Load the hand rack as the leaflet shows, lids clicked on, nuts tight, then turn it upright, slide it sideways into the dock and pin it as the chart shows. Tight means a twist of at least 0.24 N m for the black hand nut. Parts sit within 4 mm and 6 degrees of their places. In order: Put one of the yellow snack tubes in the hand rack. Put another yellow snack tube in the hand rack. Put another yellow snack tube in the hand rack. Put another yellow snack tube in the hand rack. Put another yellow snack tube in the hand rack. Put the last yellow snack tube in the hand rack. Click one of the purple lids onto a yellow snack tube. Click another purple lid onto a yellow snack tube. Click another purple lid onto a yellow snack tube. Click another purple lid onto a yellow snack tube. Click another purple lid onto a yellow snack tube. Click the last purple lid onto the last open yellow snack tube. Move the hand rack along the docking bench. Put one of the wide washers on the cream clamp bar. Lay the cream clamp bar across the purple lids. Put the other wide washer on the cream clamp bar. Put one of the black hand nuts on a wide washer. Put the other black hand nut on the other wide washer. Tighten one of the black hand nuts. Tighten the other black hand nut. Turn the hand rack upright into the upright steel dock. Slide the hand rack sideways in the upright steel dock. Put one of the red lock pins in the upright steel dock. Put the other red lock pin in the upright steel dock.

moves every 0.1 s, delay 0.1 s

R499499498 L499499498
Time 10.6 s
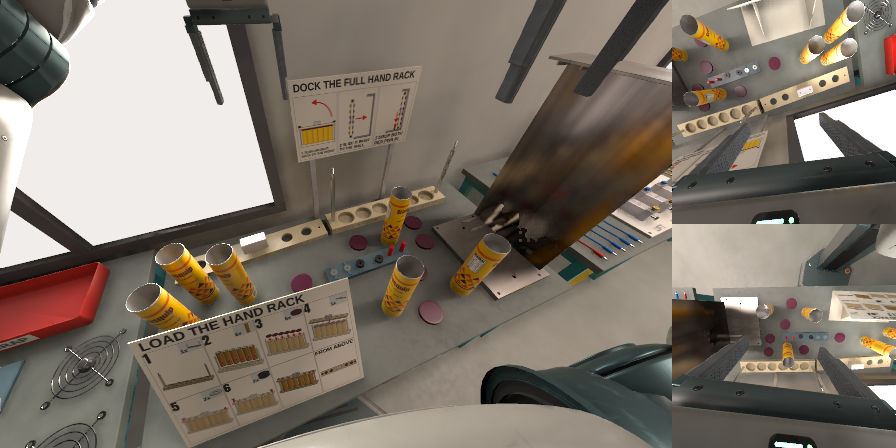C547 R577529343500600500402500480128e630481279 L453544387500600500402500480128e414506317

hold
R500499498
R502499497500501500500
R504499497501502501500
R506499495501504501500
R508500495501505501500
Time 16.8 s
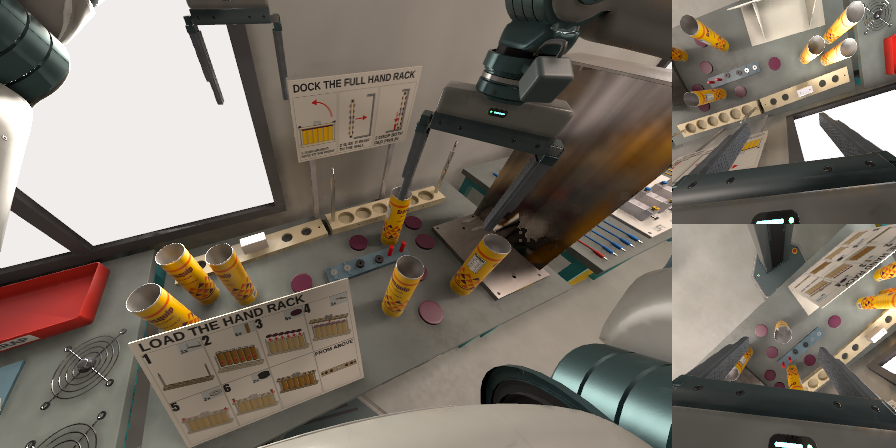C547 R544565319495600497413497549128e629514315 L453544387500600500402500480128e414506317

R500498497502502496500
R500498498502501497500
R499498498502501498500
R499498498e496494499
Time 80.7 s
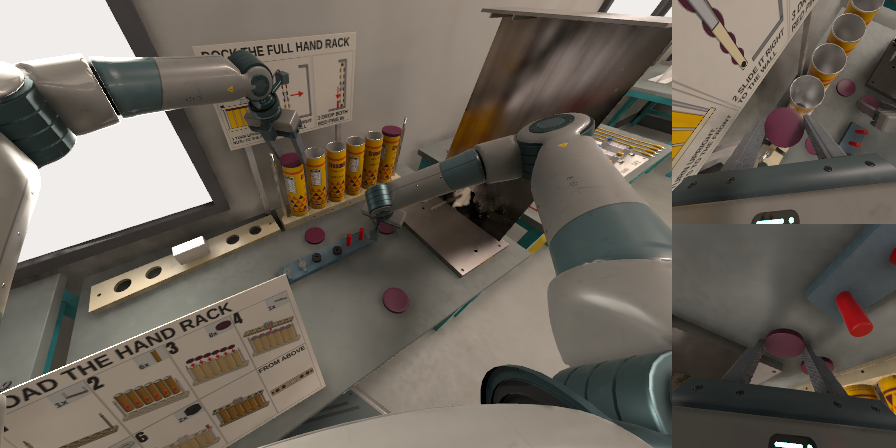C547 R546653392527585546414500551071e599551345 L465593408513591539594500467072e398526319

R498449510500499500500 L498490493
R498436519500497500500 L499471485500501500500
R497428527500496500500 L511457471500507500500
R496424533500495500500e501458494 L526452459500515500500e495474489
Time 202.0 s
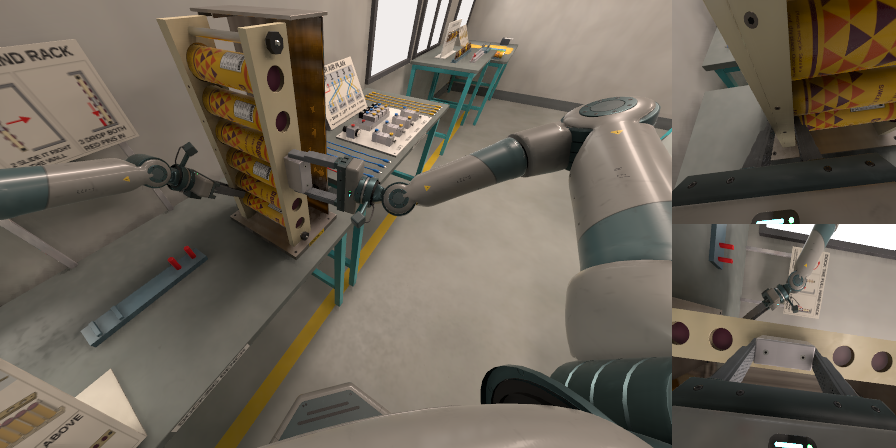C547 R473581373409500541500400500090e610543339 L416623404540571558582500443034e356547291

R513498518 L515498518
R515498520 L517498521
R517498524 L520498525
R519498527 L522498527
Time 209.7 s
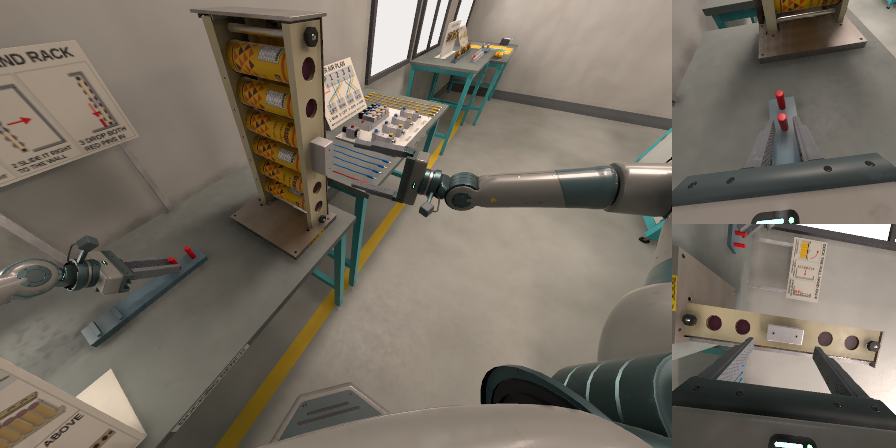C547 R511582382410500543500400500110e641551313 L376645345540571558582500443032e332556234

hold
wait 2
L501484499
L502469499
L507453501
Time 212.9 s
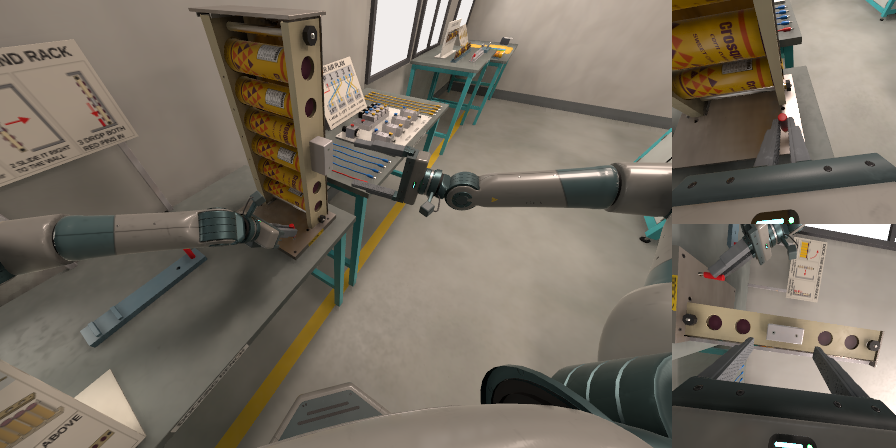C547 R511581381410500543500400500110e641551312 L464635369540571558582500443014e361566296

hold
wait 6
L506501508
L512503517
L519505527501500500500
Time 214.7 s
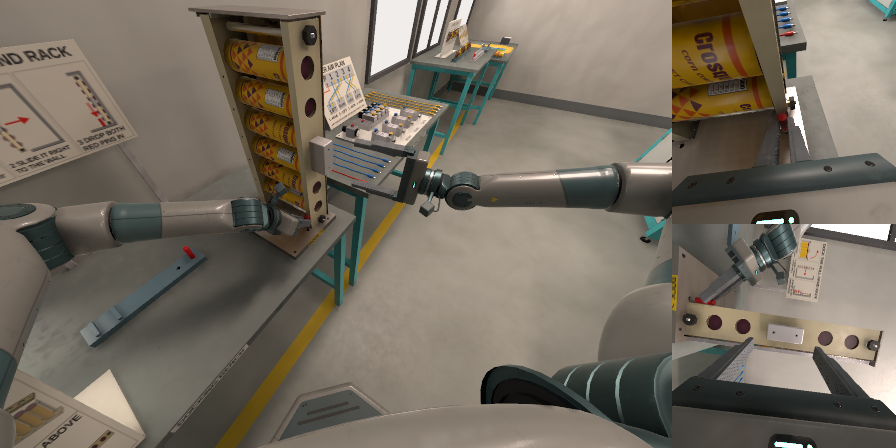C547 R511581381410500543500400500110e641551312 L474640384540571558582500443014e374569307

L500513499
L500509499
hold
hold
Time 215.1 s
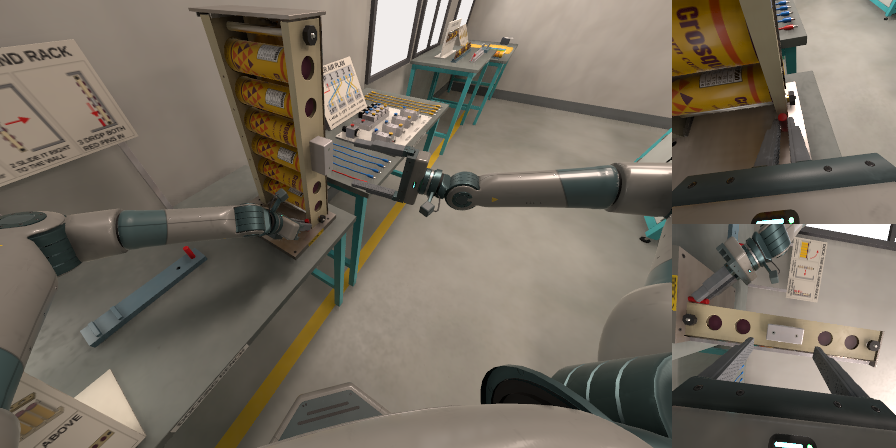C547 R511581381410500543500400500110e641551312 L474644384540571558582500443014e374573306

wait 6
L500502499500500500515
L500502499500500500514
hold
hold
hold
hold
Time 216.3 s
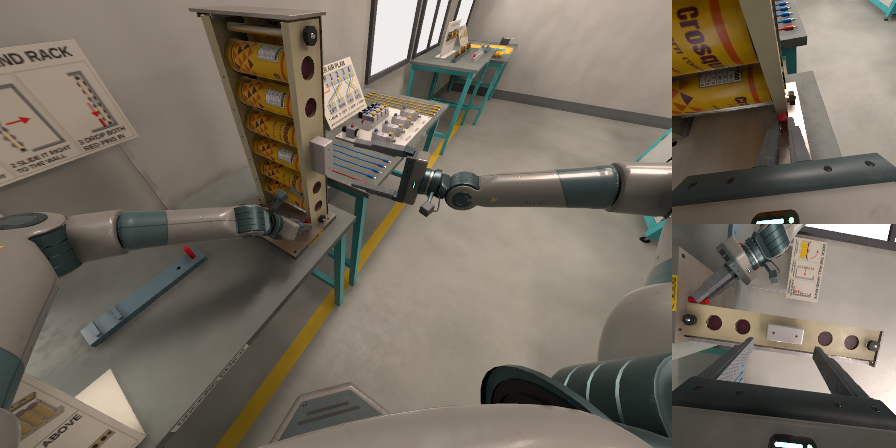C547 R511581381410500543500400500110e641551312 L474645384540570559582500443026e374573307

hold
hold
L498497497
L493489491
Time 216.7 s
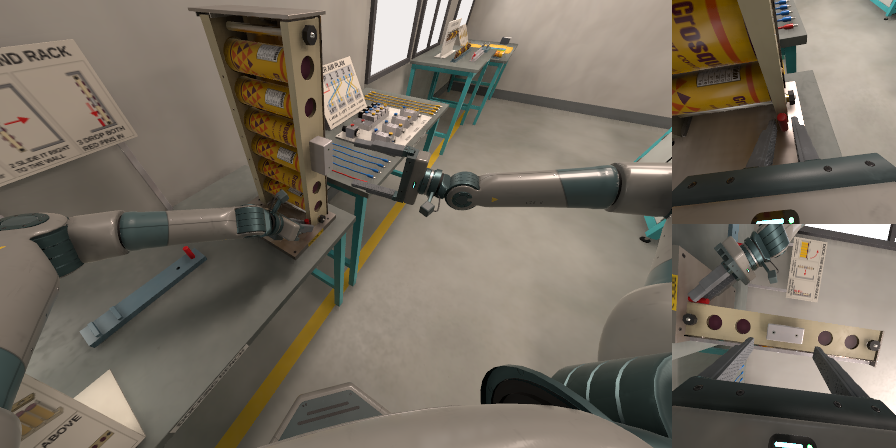C547 R511581381410500543500400500110e641551312 L474645384540571558582500443028e374574306

L486480483e483485490
L471472474e470478479
L455471467e458472467
L438476466e450474454
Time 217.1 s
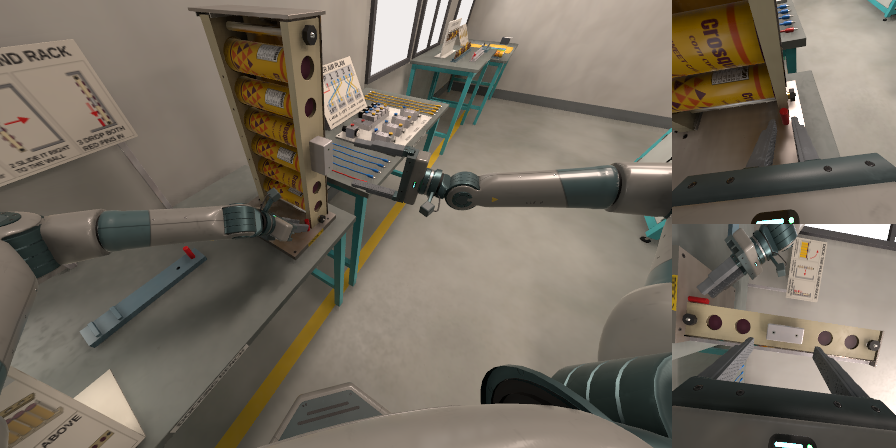C547 R511581381410500543500400500110e641551312 L466638377540570559582500443028e366568300

L428482467e447473445
L423486469e449474439
L421488470499500500506e452472435
L420489470e458474433
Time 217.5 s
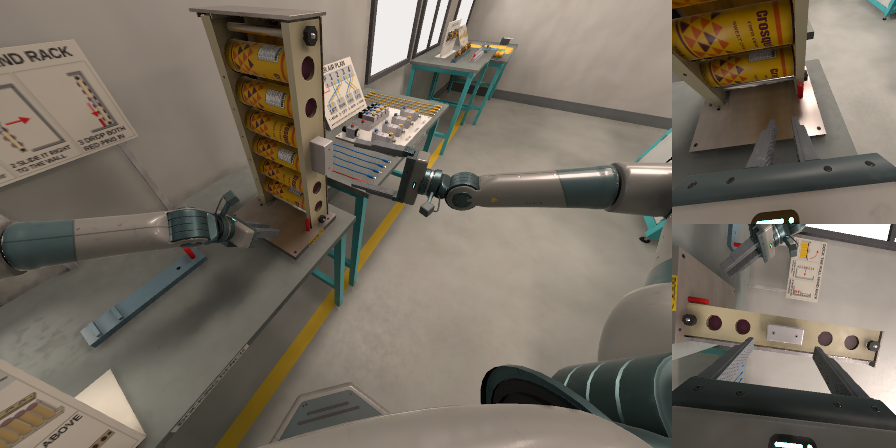C547 R511581381410500543500400500110e641551312 L443633367540570559582500443028e349560281

L420489471e463473432
L420489470
Re498499503 L421489471e475473433
L421489471
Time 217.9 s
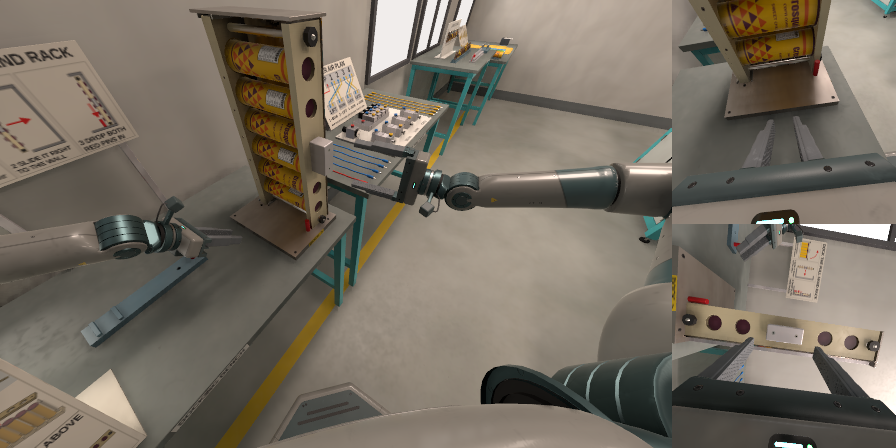C547 R511582381410500543500400500110e641551312 L420630359540571558582500443034e339554264

L421489471e483492431
L421489471e487502432
L423491472e491508437
L435504480e495508458
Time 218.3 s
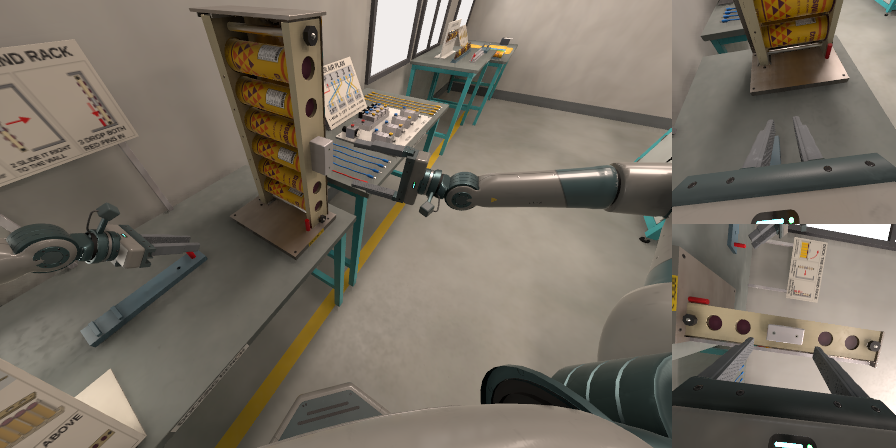C547 R511581382410500543500400500110e641551313 L393627350540571558583500444034e333549241

L451519491e498508484
L474532502
L492534509
L502525509
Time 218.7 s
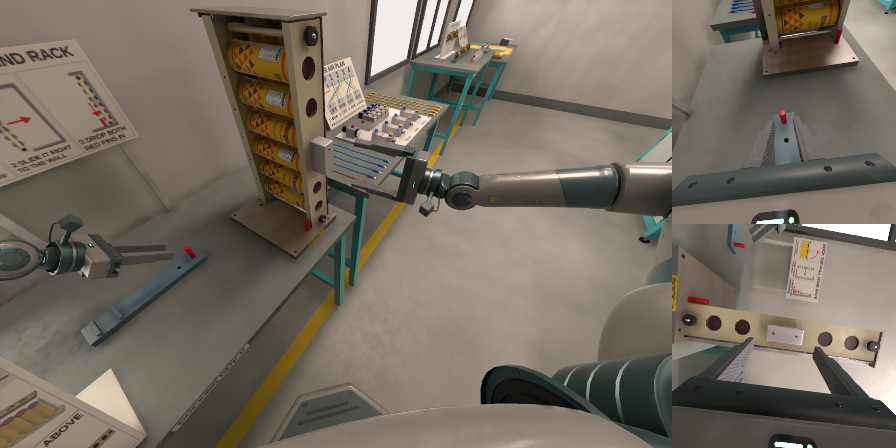C547 R511581382410500543500400500110e641551313 L378633348540571558582500443034e332552231

hold
hold
L501499499501500500500
L501499499
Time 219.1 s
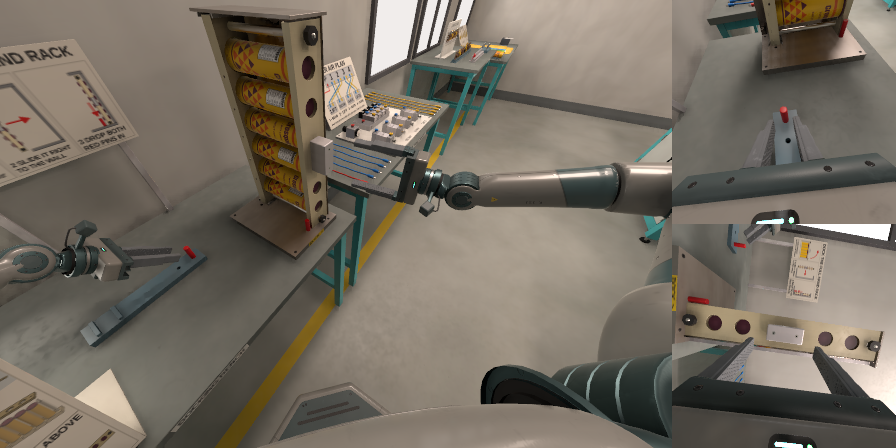C547 R511581382410500543500400500110e641551313 L379638349540571558582500443034e332553235

hold
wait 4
L501498500
hold
hold
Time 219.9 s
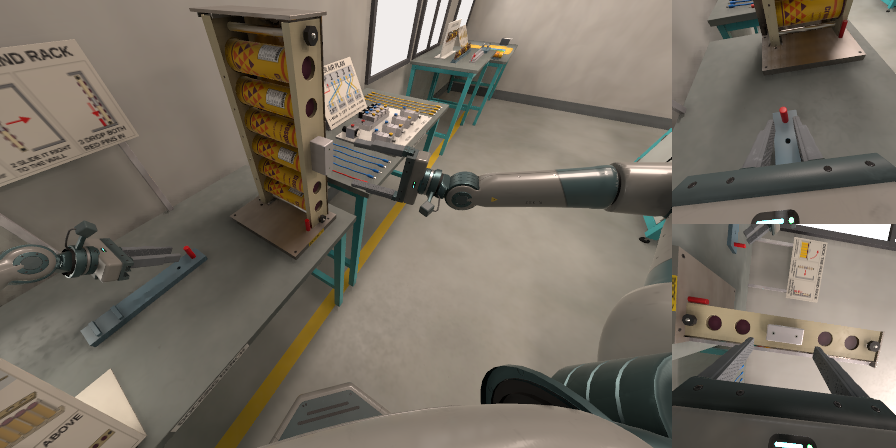C547 R511581382410500543500400500110e641551313 L379638350540570559582500443034e332553236

L501499499
hold
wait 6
L505506505
L510513511
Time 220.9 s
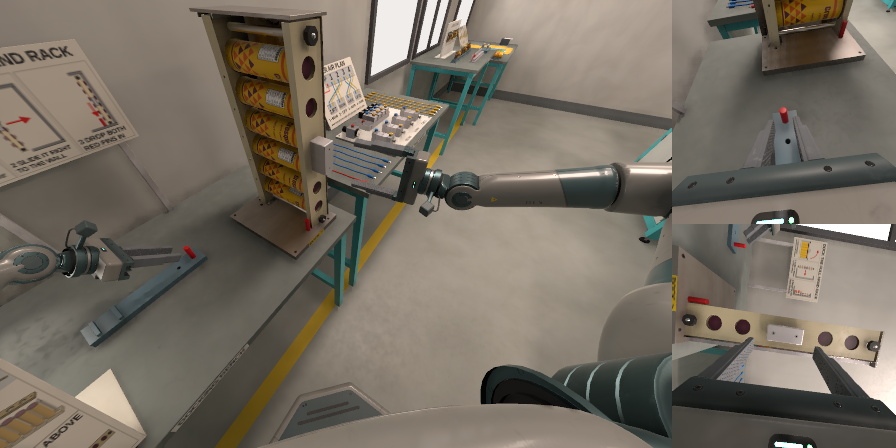C547 R511581382410500543500400500110e641551313 L379638350540570559582500443034e332553235

L513519516499500500500
L513520516
L509514512
L506507505
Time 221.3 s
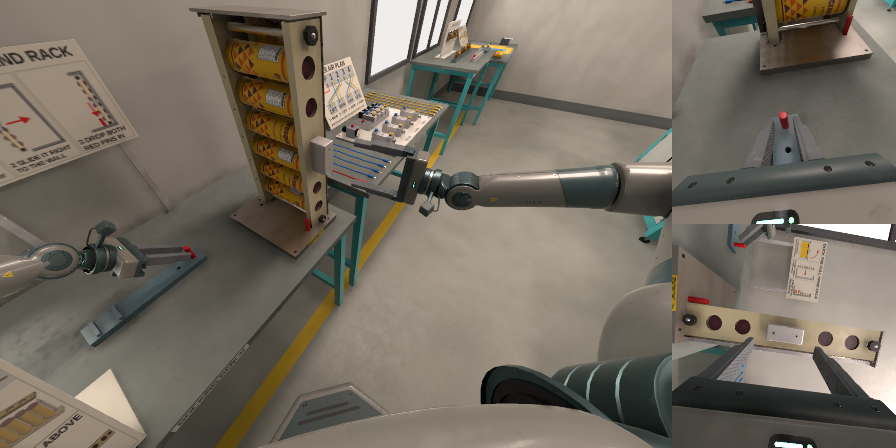C547 R511581382410500543500400500110e641551313 L382644355541571558582499443034e333555243

hold
hold
hold
L500499499500500500473
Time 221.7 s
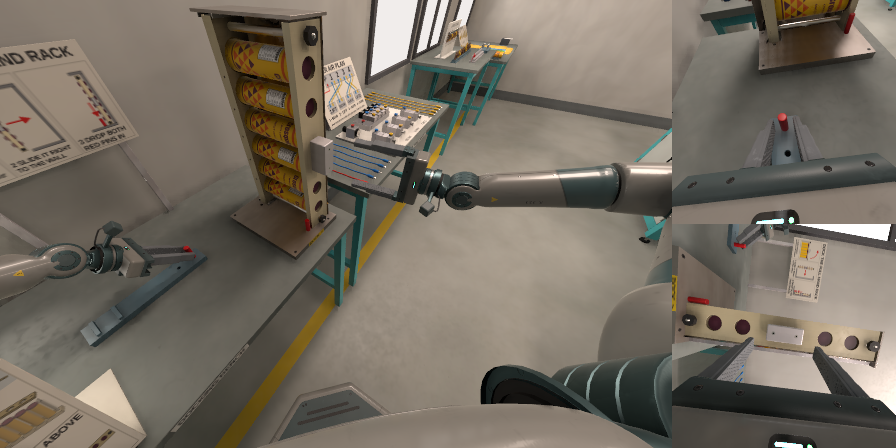C547 R511581382410500543500400500110e641551313 L383645356540571558582499443034e334555245

hold
L500499499
hold
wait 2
L501486500
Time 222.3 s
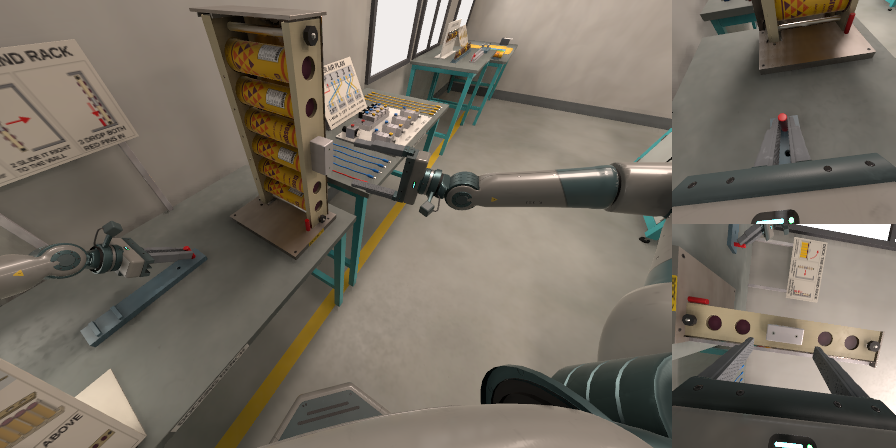C547 R511581382410500543500400500110e641551313 L383645355540571558582499443014e334555245

L501473500
Re499501502 L503456503e499482494
L507450508
L517460524
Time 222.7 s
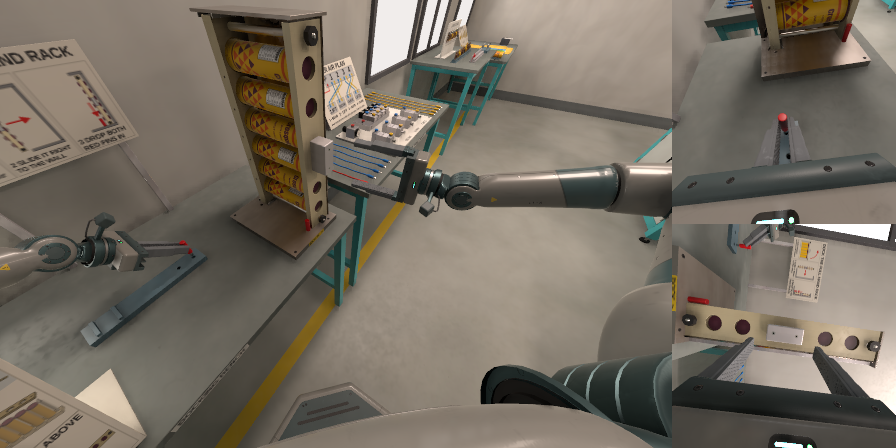C547 R511582381410500543500400500110e641551313 L384636356540571558582499443014e333553244

L529477541
L538495555
L542504563e526493576
Re499497501 L543509564
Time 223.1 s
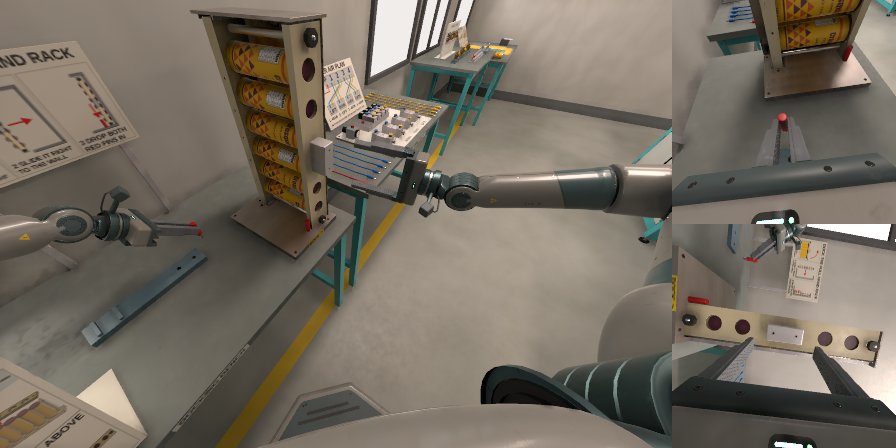C547 R511582382410500543500400500110e641552313 L392630369541571557582499443014e336548254

L543510563
L542510562
L540510559
L534509550
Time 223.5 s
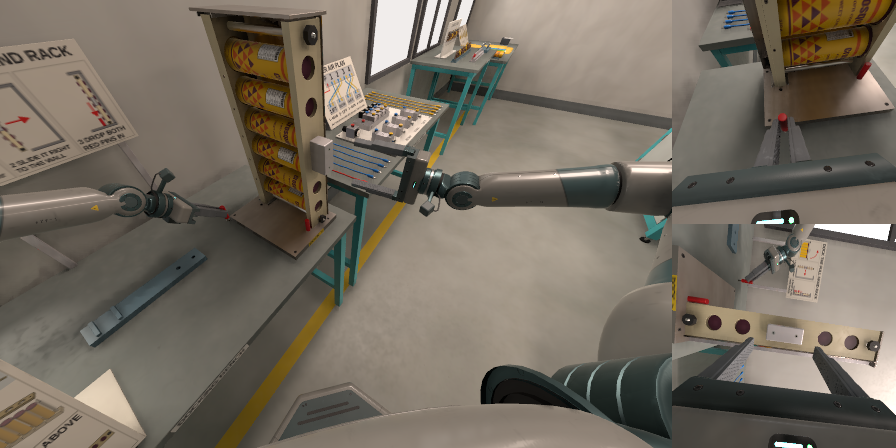C547 R511581381410500543500400500110e641551312 L406632390541571557582499443014e346547278

L526506539
L516503523
hold
hold
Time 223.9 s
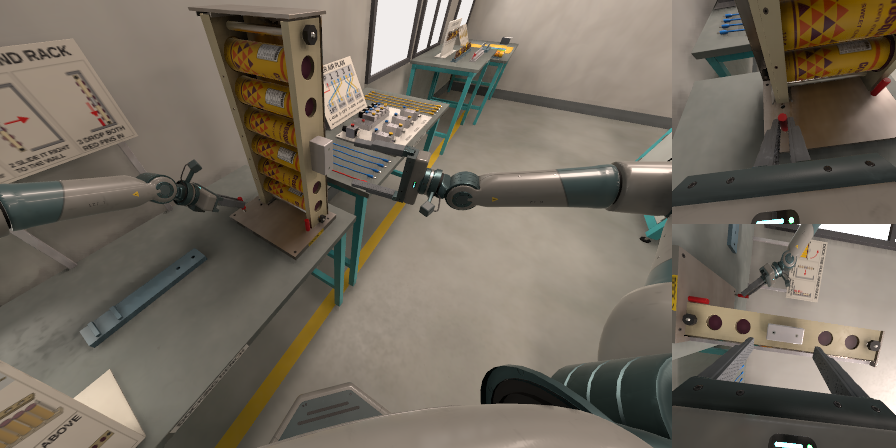C547 R511581381410500543500400500110e641551312 L415635402541571557582499443014e356551291

hold
hold
hold
L500499499
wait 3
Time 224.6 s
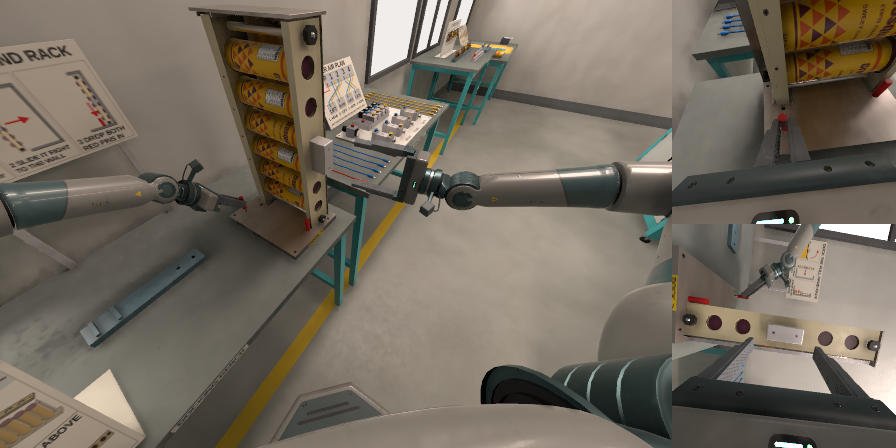C547 R511581381410500543500400500110e641551312 L415635403540571558582499443014e357551293

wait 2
L506500508
L513502517
L519504526
L521505530501500501500
L521504529
